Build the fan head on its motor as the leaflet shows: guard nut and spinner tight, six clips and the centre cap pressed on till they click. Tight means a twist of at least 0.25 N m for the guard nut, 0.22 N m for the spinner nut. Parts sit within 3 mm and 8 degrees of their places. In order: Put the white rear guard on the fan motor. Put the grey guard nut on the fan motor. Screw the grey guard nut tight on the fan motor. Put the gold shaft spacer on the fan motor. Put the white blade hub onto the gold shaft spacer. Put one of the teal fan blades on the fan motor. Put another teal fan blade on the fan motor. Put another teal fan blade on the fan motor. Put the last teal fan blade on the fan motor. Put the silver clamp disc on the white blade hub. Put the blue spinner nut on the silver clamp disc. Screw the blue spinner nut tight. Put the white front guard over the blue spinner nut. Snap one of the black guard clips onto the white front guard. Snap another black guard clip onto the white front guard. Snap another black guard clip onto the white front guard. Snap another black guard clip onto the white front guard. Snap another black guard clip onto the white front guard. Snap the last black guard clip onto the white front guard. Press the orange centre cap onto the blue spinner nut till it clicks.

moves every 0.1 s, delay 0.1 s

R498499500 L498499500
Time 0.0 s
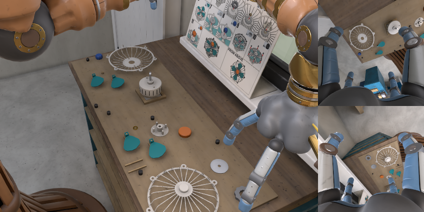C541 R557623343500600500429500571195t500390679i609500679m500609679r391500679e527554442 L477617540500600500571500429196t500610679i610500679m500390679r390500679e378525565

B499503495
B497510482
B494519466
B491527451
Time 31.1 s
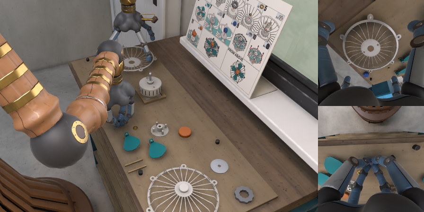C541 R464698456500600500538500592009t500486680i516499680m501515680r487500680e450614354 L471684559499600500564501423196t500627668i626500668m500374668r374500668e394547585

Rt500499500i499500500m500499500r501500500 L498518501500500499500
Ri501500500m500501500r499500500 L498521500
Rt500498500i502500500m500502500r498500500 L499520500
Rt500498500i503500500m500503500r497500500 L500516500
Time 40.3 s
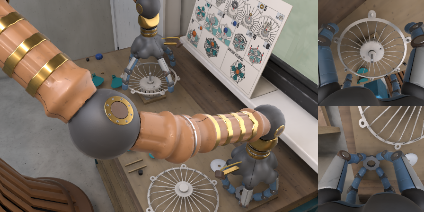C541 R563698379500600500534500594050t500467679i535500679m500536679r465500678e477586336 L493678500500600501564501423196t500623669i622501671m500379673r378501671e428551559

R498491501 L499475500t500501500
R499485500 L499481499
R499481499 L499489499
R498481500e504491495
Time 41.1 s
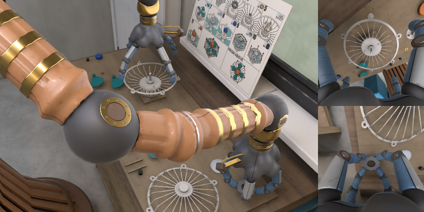C541 R563691379500600499534501594050t500467679i535500679m500536679r465500679e477582331 L493668499500600501564501423196t500628667i628500667m500372667r372500667e427544561

R499498501501500500500
hold
hold
L498499501
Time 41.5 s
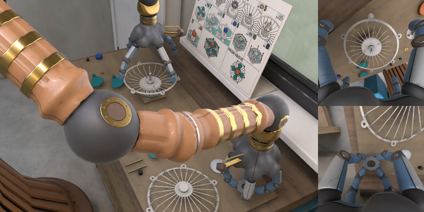C541 R563691379500600500534500594050t500467679i535500679m500536679r465500679e477583331 L493668499500600501564501423196t500628667i628500667m500372667r372500667e427544561

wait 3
Lt500499501m500501501r499500500
Lt500495504i504500499m500505504r496500499
Lt500488508i512500495m500512508r492500497
Lt500483510i514500493m500516510r485500492
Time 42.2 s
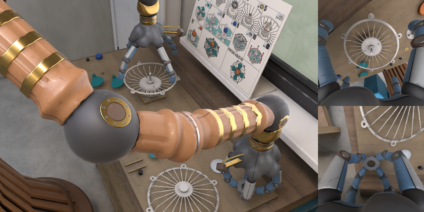C541 R563691379500600500534500594050t500467679i535500679m500536679r465500679e477583331 L493668499500600501564501423196t500627668i629500666m500373668r371500666e427544562

Lt500485508i508500496m500514509
Lt500492505i503500498r494500497
Li503500498r497500498
Li504500497r498500499
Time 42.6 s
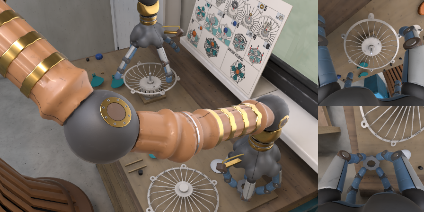C541 R563691379500600500534500594050t500467679i535500679m500536679r465500679e477583331 L493668499500600501564501423196t500609678i642500660m500388678r356500659e427544562

Lt500501500
R495497506500497500500 L492498502500497500500t500495499m500506500
R489495516500492500500 L481497505500493500500t500489500m500511500
R481493528499486500500 L467497509500487500500t500489500m500512500
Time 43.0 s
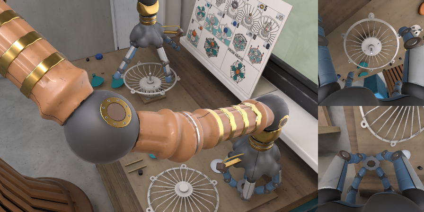C541 R562690380500600500533500594050t500467679i535500679m500536679r465500679e477583331 L492667500500600501565501424196t500608679i646500657m500391679r354500657e427544562

R474490540499479500500 L454498512499480500500t500490500m500511500
R470487547500473500500e507496507 L446499514499475500500t500494500m500511500e464507528
R468487549501470500500e510493509 L444501514500472500500t500495500m500511500e460511527
R469488549500468500500e512493513 L444503513500470500500t500495500m500511500
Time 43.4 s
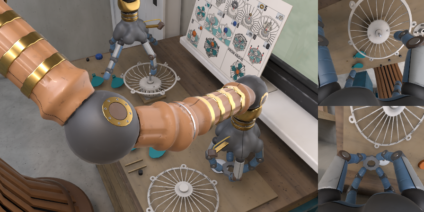C541 R553687397500600500503500600050t500467679i535500679m500536679r465500679e477582332 L474667505500600500584500446169t500595679i646500657m500406679r354500658e414544574

R470488549500467500500e515492517 L444505513500470501500t500494500m500511500
R471487549500466501500e517491520 L446507513500472501500t500492500m500511500
R471486549500465501500e518490523 L448507511500475501500t500492500m500511500
R471486549501465501500e518489526 L455507508500480501500t500492500m500511500
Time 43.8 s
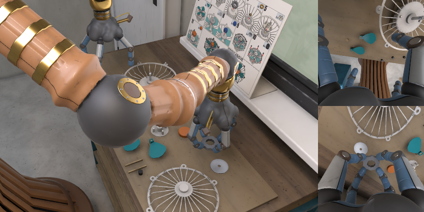C541 R540682419501600500454501589050t500467679i534500679m500536679r465500679e483579337 L450669511501600500599499488148t500588679i646500657m500420679r354500658e393550585

R470487549501464501500e517489528 L467505506500487501500t500492500m500512500
R470488548500464500500e517489531 L480503503500493501500t500492500m500512500
R470489548500464500500i492501497m499490496e517489534 L492502501t500492500m500512500
R471489547501464500500e517488538 L498500500t500492500m500512500
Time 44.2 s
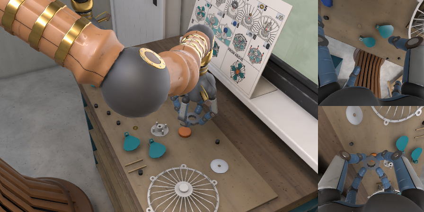C541 R527676441501600500414501551050t500467679i534500678m500536679r465500679e490573348 L435671514500600500599500511125t500577679i646500657m500433679r354500658e379555589

R471489548501464501500 Lt500491500m500512500
R471489548500465501500 L499499499500500500500t500489500m500513500
R470488548500465500500 Lt500488500m500513500
R469487547501465500500 Lt500488500m500513500
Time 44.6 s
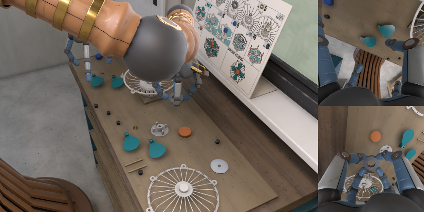C541 R515672462500600500400500497050t500467679i534500679m500536679r465500679e497568365 L435671514500600500599500511100t500566679i646500657m500447679r354500658e379555589

R469488548501466500500e506488546 Lt500487500m500513500
R470491548501467500500e504487550 Lt500487500m500513500
R471493549501468500500 Lt500487499m500513499
R474496543501472500500 Lt500487499m500513499
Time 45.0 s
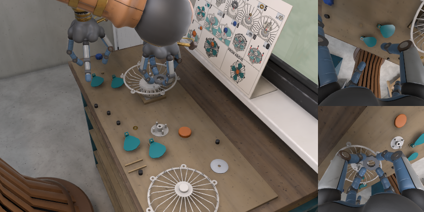C541 R502667484500600500415500447050t500467679i534501679m500536679r465500679e500563385 L434671514500600500599500511069t500550679i646500657m500462679r354500658e379555589

R481501533501478500500 Lt500487500m500506500
R488509519501485500500 Lt500488500m500505500
R494518507501493500500 L500499498t500488500
R499523499501498500500 Lt500499499m500504499
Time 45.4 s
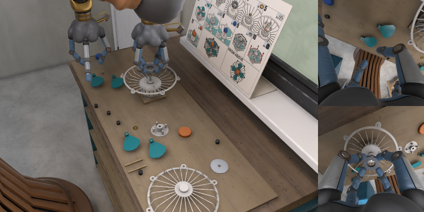C541 R493668500500600500439500421050t500467679i534501678m500536679r465500679e498562401 L434671514500600500599500511042t500534679i646500657m500473679r354500658e379555589

R500524497 Lt500497498i496500504m500508497r503500502
R500517497i492499497m500490496 Lt500496500i500501500m500501500r500501500
R499508498 Lt500497500i499500500m500502499r500500499
Lt500496499i498500502m500504498r504500503
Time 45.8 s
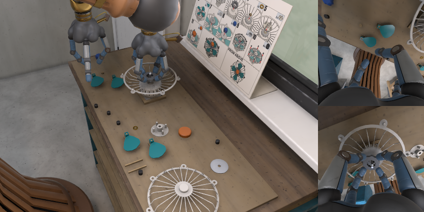C541 R493677500499600500440500420050t500467679i534501679m500536679r465500679e495567403 L435671514500600500599500511032t500530678i645500659m500478678r356500659e379555589

Lt500499501i502500498m500497501r499500499
Lt500499500m500501500r499500499
Lt500497499i501500499m500503499r503500503
R500499498 Lt500499500i504500496m500499501r499500499
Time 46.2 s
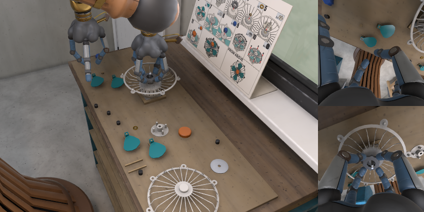C541 R493679500500600501440500420050t500467679i534500679m500536679r465500679e495568403 L434671514500600500599500511028t500526678i642500661m500478678r355500658e379555589

R501499497e501497502 L500499498t500500501i505500496m500496502
Li505500496m500495502r497500497
R500499498 L500500498i505500496
hold
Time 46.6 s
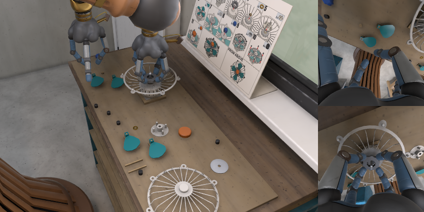C541 R493679500500600501440500420050t500467679i534500679m500536679r465500679e496567403 L435671514500600500599500511029t500525679i645500658m500476679r355500658e379555589

Li501500499
hold
R499500499
R499501498
R499504498
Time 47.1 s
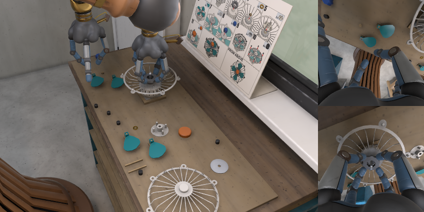C541 R493679499500600501440500420050t500467679i534500679m500536679r465500679e496567403 L435672514500600500599500511030t500525679i646500657m500475679r354500657e379555589

R500507499
R500506499
hold
L500499499
